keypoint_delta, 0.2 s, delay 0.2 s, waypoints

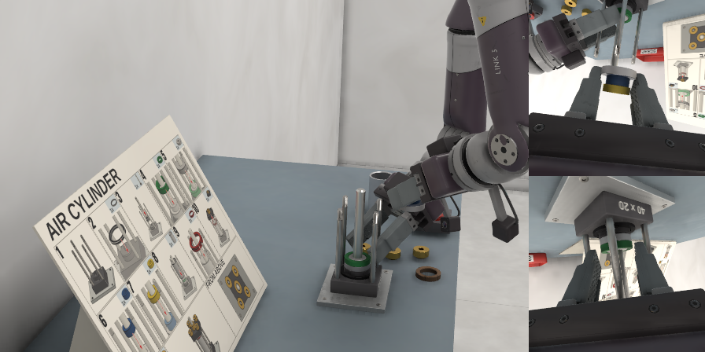R 160 562 1211, -69 58 -44, 53 0 -85, 42. L 202 438 1108, -43 57 70, -85 1 -53, 37. Base. Camera 633, 0 35 94, 100 -1 0

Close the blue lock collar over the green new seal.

R557480536500499501499498500 L501500501530500518467500479 B500500500
